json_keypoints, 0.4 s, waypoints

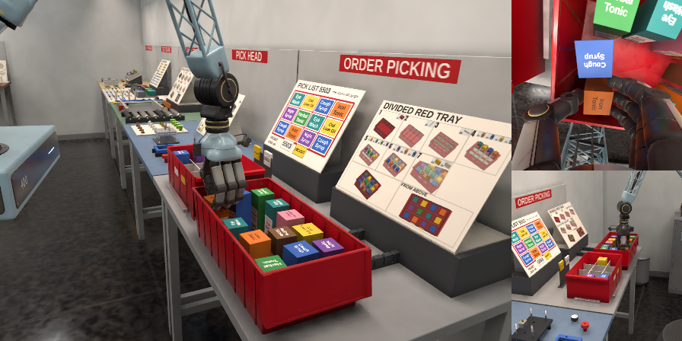R 548 170 132, 1 -3 -100, 33 -94 3, 44, tips 0 -32 175, 30 25 176, 0 35 178, -30 34 178. Base. Camera 380 -726 508, 27 91 -31, 96 -28 2
{"arm": {"points": [547.0, 173.8, 251.9, 537.7, 200.5, 131.0, 558.6, 140.2, 132.9], "thumb": [0.0, -32.1, 174.8], "index": [30.3, 25.3, 175.6], "middle": [0.0, 35.1, 177.9], "ring": [-30.3, 34.0, 177.7]}, "base": [0.0, 0.0, 0.000]}

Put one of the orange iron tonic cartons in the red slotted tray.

{"arm": {"points": [546.4, 173.2, 311.0, 539.5, 192.9, 190.4, 555.5, 146.8, 191.8], "thumb": [0.0, -19.1, 171.8], "index": [30.3, 23.9, 176.6], "middle": [0.0, 22.0, 174.9], "ring": [-30.3, 22.8, 175.7]}}
